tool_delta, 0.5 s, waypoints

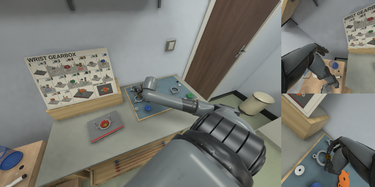R -8 524 498, -1 100 4, -44 -4 90, 5, tips 16 31 107, 25 59 109, 6 45 64, -14 43 56. L -438 168 120, 0 100 0, 88 0 -47, 96, tips 17 13 122, 29 -106 123, 6 -107 125, -18 -107 121. Base. Head -38 45. Camera 600, 0 71 71, 100 0 0

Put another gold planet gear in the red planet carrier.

R618501478499502476495t502507498i499492496m500500500r500499501 L500500500500500500500 B500500500
